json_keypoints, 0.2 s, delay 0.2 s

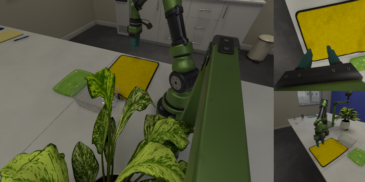R 331 -296 140, -1 8 -100, -2 100 8, 50. Camera 12 426 548, 27 -64 -71, -92 -39 0
{"arm": {"points": [331.7, -305.3, 259.4, 331.9, -330.6, 137.0, 330.3, -261.2, 142.5]}}

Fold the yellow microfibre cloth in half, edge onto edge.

{"arm": {"points": [330.3, -341.2, 203.0, 331.0, -368.0, 80.9, 329.4, -298.5, 85.6]}}
